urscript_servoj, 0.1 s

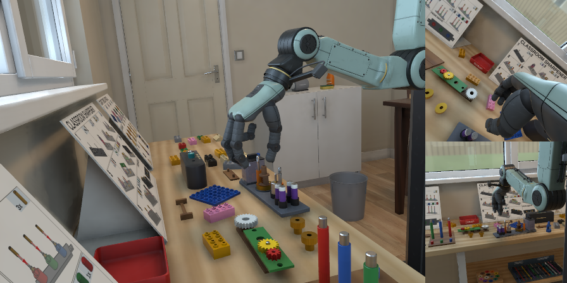R joints 6 0 111 -3 -73 5, 570 -46 131, 0 1 -100, 98 -20 0, 44, tips 19 24 148, 31 88 150, 8 88 150, -13 48 80. Torso joints 690. Base. Camera 955 542 325, -42 -88 -21, -89 45 -9
servoj([0.1133, -0.0076, 1.9338, -0.0490, -1.2813, 0.0857])
rq_move(157)
set_thumb([0.019, 0.024, 0.148])
set_index([0.031, 0.088, 0.150])
set_middle([0.008, 0.088, 0.150])
set_ring([-0.013, 0.048, 0.080])
set_torso([0.690])
set_base([0.000, 0.000, 0.0000])

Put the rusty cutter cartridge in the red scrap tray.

servoj([0.2107, -0.0427, 1.9693, 0.0122, -1.2799, -0.0192])
rq_move(156)
set_thumb([0.020, 0.024, 0.148])
set_middle([0.009, 0.088, 0.150])
set_base([0.000, 0.000, -0.0002])
